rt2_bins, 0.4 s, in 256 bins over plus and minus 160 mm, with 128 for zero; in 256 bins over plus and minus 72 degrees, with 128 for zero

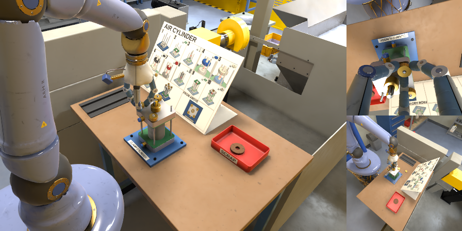R 402 99 162, 0 -1 -100, 74 67 -1, 20, tips 0 -18 146, 16 10 146, -16 8 145. Base. Camera 1 -407 646, 57 52 -64, 69 -72 3

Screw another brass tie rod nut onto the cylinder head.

0 128 128 128 128 128 123 228 128 115 134 142 136 137 115 136 136 128 128 128
